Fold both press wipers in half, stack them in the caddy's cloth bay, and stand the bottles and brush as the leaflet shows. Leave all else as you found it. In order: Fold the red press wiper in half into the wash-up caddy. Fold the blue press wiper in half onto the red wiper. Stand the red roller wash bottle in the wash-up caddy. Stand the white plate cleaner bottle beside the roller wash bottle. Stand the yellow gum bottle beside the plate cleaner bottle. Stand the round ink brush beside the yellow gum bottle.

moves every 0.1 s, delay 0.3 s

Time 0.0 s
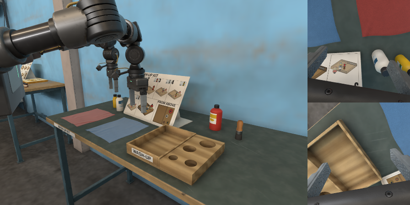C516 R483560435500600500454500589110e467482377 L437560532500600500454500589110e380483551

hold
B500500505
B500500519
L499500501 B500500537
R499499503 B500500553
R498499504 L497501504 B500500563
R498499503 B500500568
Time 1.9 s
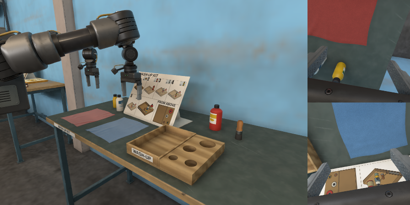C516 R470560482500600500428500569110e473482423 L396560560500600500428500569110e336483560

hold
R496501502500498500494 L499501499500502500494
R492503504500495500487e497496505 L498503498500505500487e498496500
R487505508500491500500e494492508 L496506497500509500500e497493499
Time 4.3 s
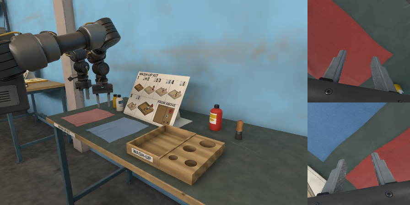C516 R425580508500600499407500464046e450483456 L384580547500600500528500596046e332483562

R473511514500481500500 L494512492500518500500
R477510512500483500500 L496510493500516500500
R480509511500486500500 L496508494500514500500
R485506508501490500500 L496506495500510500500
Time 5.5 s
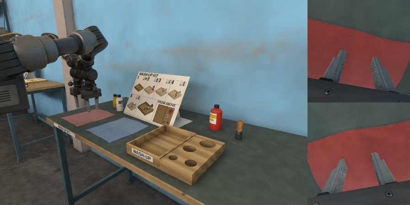C516 R406588518500600500433500425046e432489470 L380588541500600500567500574046e332486563

R504517499 L503517500
R505521499e500512502 L504521500
R504521499 L504522500e508514499
R502518500 L502519499e507511499
R500514500 L501514500
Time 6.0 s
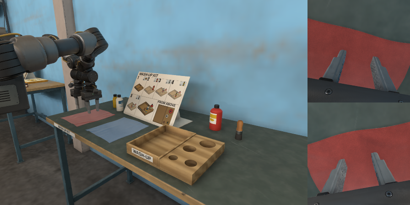C516 R407592518500600500433500426046e432492470 L381591541500600500567500574046e334489563

R501510500e503513500 L500510500
R500507500e504513499 L500507500
R500505500e504511499 L500505500
R500504500 L500504500
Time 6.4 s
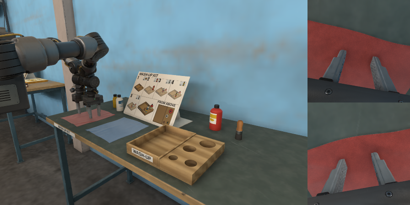C516 R408599518500600500433500426046e432496471 L382599541500600500567500574046e337494562

R500503500 L500502500
L500502499
hold
hold
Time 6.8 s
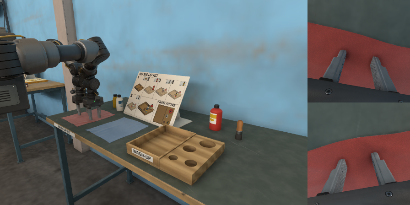C516 R408601518500600500433500426046e433501471 L382601542500600500567500574046e337496562

R500502500500500500491 L500502499500500500492
hold
hold
L501502500
R501502500500500500503
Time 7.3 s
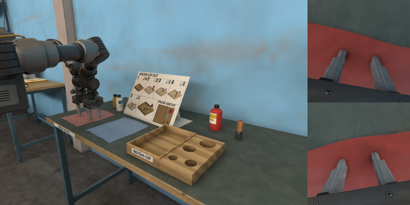C516 R408601518500600500433500426046e433501471 L382601542500600501567500574046e337496562

hold
R500502500500500500492 L501502500500500500494
R500502500500500500490
R500502500500500500495
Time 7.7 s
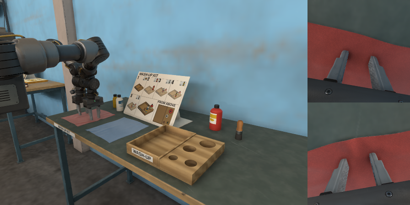C516 R408601518500600500433500425040e433501471 L381601541500600500567500574038e337496562

R501502500500500500503
R501502500500500500494 L500502500499500500493
hold
hold
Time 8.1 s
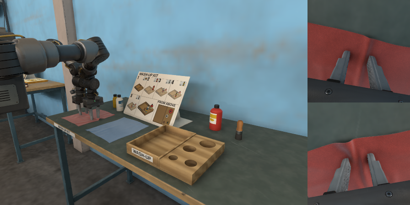C516 R408601518500600500433500425033e433501471 L382601541500600501567500574033e337496562

L500502500500500500500
R501502500499500500493 L500502500500500500494
hold
hold
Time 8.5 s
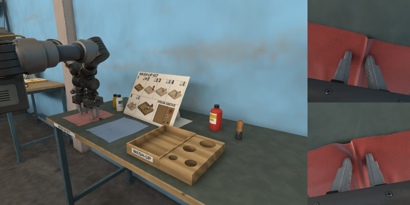C516 R408601518500600500433500425026e433501471 L382601541500600500567500574026e337496562

hold
R500502500500500500495 L500502500500500500494
hold
hold
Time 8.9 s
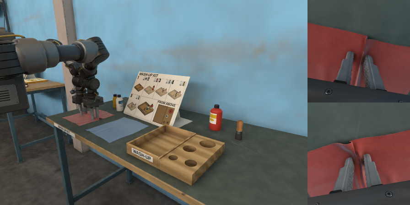C516 R408601518500600500433500425020e433501471 L382601541500600500567500574020e337496562

hold
R500502499500500500494 L500502500500500500494
hold
hold
hold
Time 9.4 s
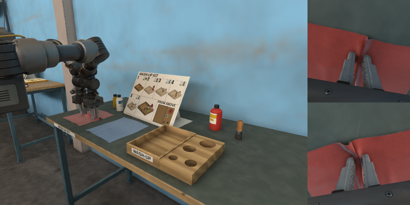C516 R408601518500600500433500425009e433501471 L382601541500600500567500574008e337496562

R500502500500501500495 L500502501500500500495
hold
hold
hold
hold
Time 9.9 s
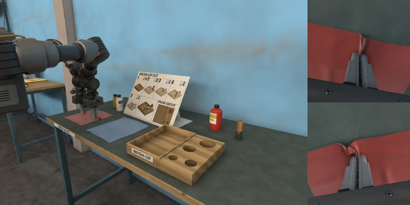C516 R408601518500600500433500426002e433501471 L382601541500600500567500574002e337496563

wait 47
R500499500 L500499500
R500496500 L500495500
R500490500 L500489500
R500485499 L499484500
R500479498 L499479500
R500477498 L499476500
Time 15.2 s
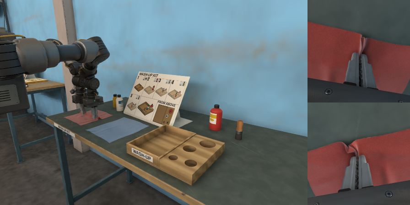C516 R408600518500600500433500426002e433500471 L382600541500600500567500574002e336495563

R500476500 L500475500
R501477501 L501475501
R501476501 L500476501e496480497
R501475500 L499476500
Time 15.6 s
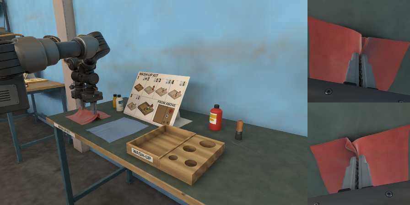C516 R408592518500600501433500426002e434495470 L382592541501600500567499574002e335490563

R500475499 L499475499
R499475499e497480496 L499475499
R500475498 L500475499
R500475497 L502475498
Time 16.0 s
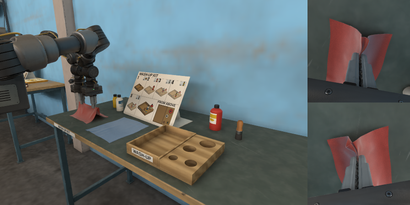C516 R408583518500600500433500426002e435489469 L382582542500600500567500574002e333483562

R502476494 L503475495
R503477491 L503477492
R504479488 L503479489
R503480486 L503480487e503483492
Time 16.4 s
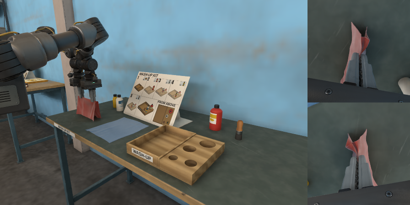C516 R408573518500600500433500426002e434481467 L382572541500600500567500574002e330476561

R503483486 L503482487
R504486488 L503486489
R503490490 L502490491
R502493493 L502494494
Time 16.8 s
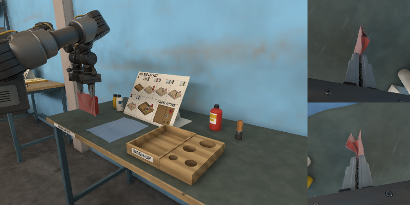C516 R409565513500600501433500426002e437475463 L383564537500600500567500574002e331470558

R501497496 L501496496
hold
hold
hold
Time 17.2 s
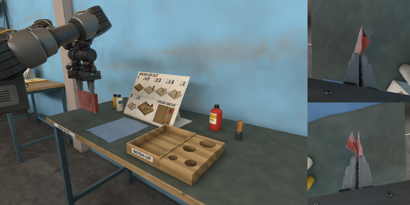C516 R410561510500600501433500426002e440471459 L384560533500600500567500574002e332467556

hold
hold
R503499498500501499500 L503501501501502500500
R505499497501504499500 L508501501501504499500
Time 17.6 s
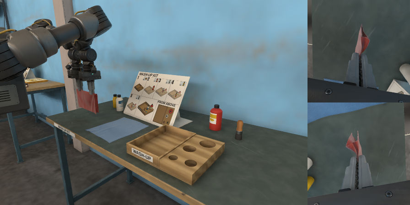C516 R410561509500600500433500426002e440471459 L384560533500600500567500574002e332467556

R509499494502507498500 L513500501502507498500
R512500492503509496500 L518499500504509496500
R514500490504512495500 L524499500505512495500
R515499490505514494500e507494490 L528499500505514494500
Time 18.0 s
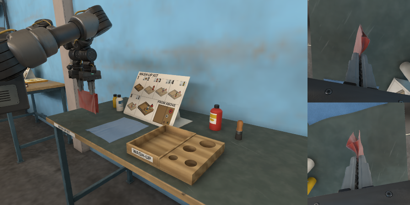C516 R411561509501600501430502428002e441471458 L386560533501600501569499572002e333467555

R516498490505515494500e503488491 L531499501505515494500
R517498490504515493500e498484493 L532499500505515493500
R517498490504516493500e498487495 L533498500505515492500
R516499491504515493500e497491496 L532499499504516492500
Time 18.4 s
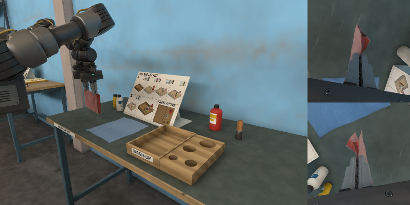C516 R417560505509599507419512443002e445469454 L397560533509599506581489557002e339467552

R516498492503515493500e494490498 L532498499504515493500
R517498492503515492500e489487500 L533498499503516492500
R516498492502515492500e488488502 L533497498503515492500
R515498491502515492500 L532498498502515491500
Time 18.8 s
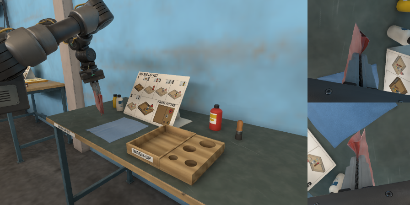C516 R423560502519598509411521459002e444465453 L408560533519598509589479541002e343467550

R515498492502515492500 L533498497502515491500
R515499493501515492500e487494506 L533498497502516491500
R515499494501515492500e481491508 L533498496501516492500
R515499494500516491500e481494509 L532498496501515492500
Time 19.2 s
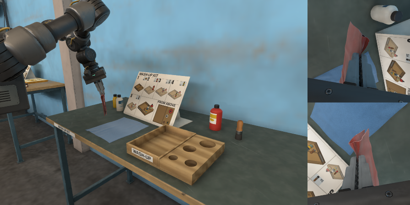C516 R429559498531595507408532479002e440461453 L421559532531595507593468521002e346469548

R515499494500516491500e485500509 L533499495500515491500
R514499494499515492500 L533499495500515491500
R513498495499513493500 L530499495499513492500
R512499496499511494500 L526499496499511494500e508508497
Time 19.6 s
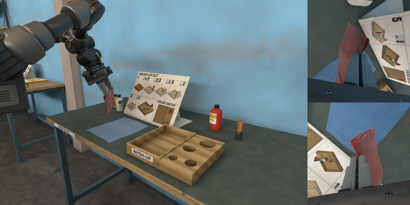C516 R436559496542591500409542499002e435459455 L434558531542591500591458501002e349473548

R508499497500508496500e492501506 L519499497500508495500e506505497
R505499498500506497500e490498505 L513499497500506496500e505504498
L507500498
hold
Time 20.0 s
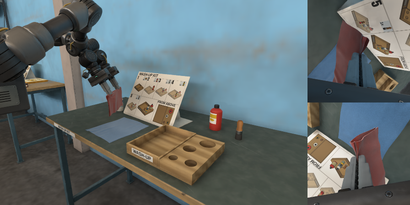C516 R441558494550586492415550514002e431461459 L446558529549587492586450486002e353477547

hold
hold
L500499500500501500500
R500499499
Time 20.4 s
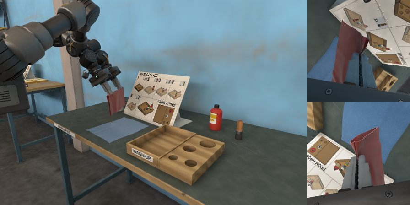C516 R441558494551586490416552517002e428460460 L448558528551585490584448483002e354478546

hold
hold
L500500500
hold
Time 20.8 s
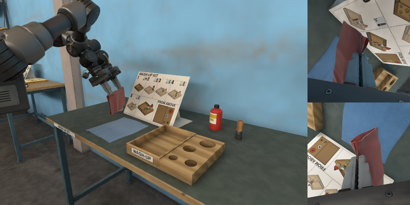C516 R442558494551586490416552517002e428460460 L448558528551585489584448482002e354478546

hold
hold
hold
hold
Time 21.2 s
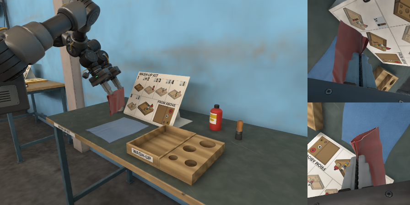C516 R442558494551586490416552517002e429460460 L448558528551585489584448482002e354478546

hold
hold
hold
hold
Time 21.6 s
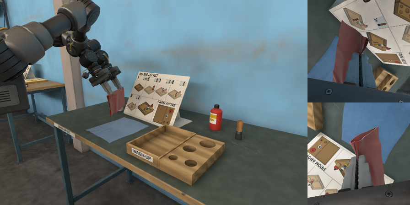C516 R442558494551586490416552517002e429460460 L448558528551585489584448482002e354478546

B500500497
B500500490
B500500481
R501500499 B500500473
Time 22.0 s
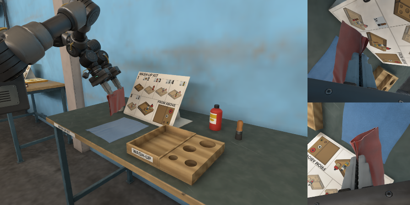C516 R442558494551586490416552517002e429460459 L448558528551585489583448482002e354478546

R502500498500501500500 L501500498 B500500466
B500500458
L501500499 B500500451
R500500499 B500500444
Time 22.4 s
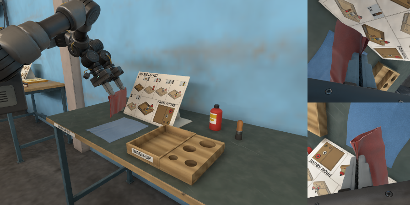C516 R446558487550585487417552522002e430460455 L454558521550585486582448478002e360478545

L501500499 B500500439
B500500433
R500500498 B500500429
L500499499 B500500425
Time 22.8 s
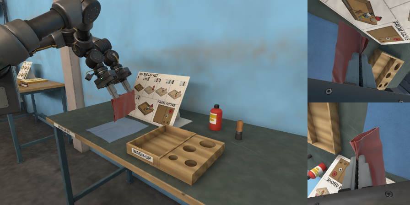C516 R456558466547585478423552536002e435460436 L470558498547585477577448464002e383478537

B500500420
B500500417
B500500415
B500500414
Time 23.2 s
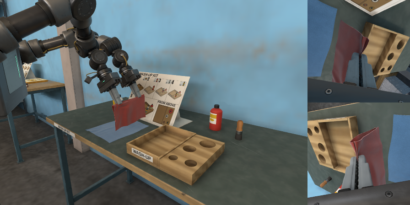C516 R463558437541585468432552552002e436460412 L484558465541585468568448448002e407478523

B500500413
B500500414
B500500415
B500500417
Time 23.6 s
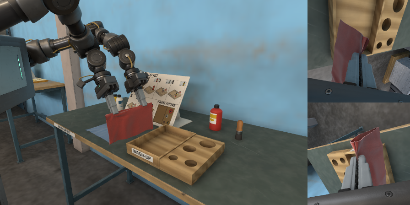C516 R463558408533586460445552566002e433460393 L490558430533585460555448434002e425478506

B500500419
B500500421
B500500426
B500500430
